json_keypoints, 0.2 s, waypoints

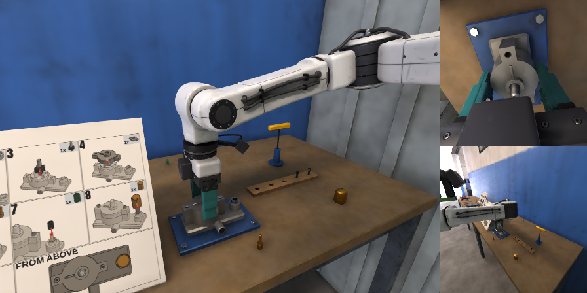R 751 278 66, 0 1 -100, 99 10 0, 64. Base. Camera 356 364 364, 88 -29 -37, -31 -95 -2
{"arm": {"points": [750.6, 277.1, 186.5, 709.0, 273.6, 66.5, 792.1, 282.4, 66.5]}, "base": [0.0, 0.0, 0.000]}

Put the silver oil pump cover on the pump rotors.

{"arm": {"points": [750.1, 277.4, 185.8, 713.1, 274.4, 65.9, 786.3, 282.2, 65.7]}}
